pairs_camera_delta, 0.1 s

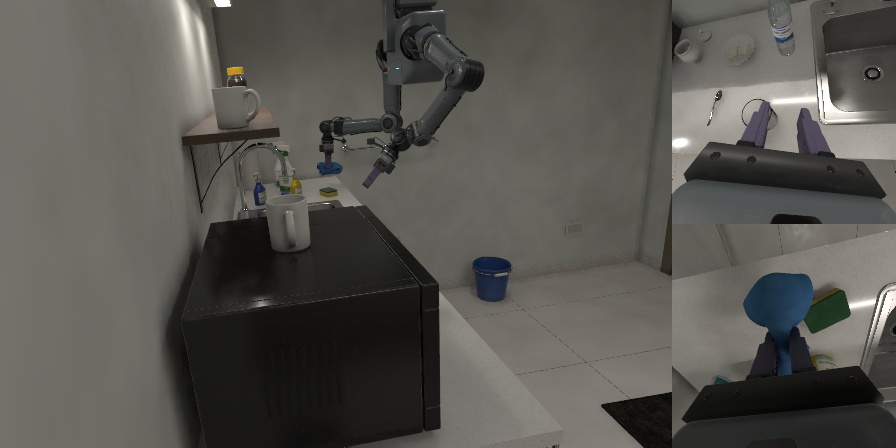R -41 -318 2540, 2 96 29, 17 28 -95, 20. L 117 -152 1748, -61 79 -2, -1 2 100, 40. Base. Camera 1509, -8 -95 -30

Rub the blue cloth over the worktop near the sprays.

R: position x=-16 y=+0 z=+48 rotation rx=+0.3 ry=+0.3 rz=-0.9 grip=-8 | L: position x=+0 y=+0 z=+0 | base forward=+0 left=+0 turn_left=+0.0
